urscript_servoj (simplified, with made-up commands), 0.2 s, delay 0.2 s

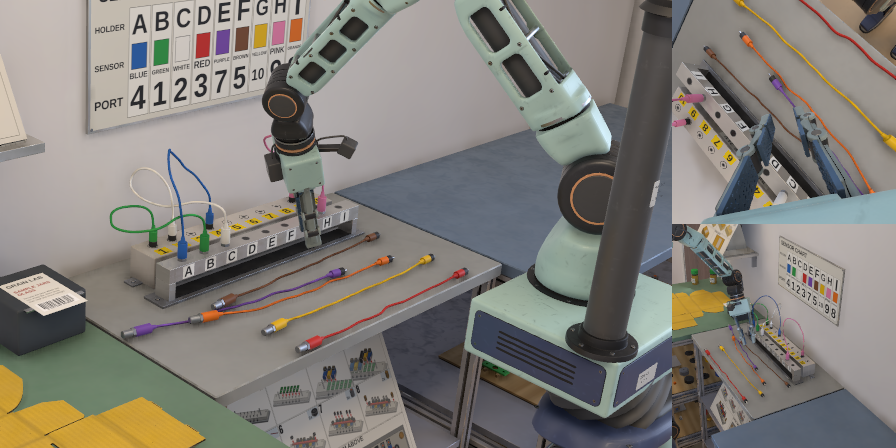R joints -27 36 -15 106 -21 42 -26, 521 22 114, 9 -38 -92, -83 48 -28, 31. Torso joints 352. Base. Camera -614 1305 855, 59 -70 -39, -74 -67 9
servoj([-0.4779, 0.6307, -0.2681, 1.8440, -0.3703, 0.7272, -0.4590])
rq_move(198)
set_torso([0.352])
set_base([0.000, 0.000, 0.0000])

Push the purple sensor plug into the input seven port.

servoj([-0.4804, 0.8223, -0.2701, 1.7145, -0.5125, 0.9153, -0.6478])
set_base([0.000, 0.000, -0.0001])
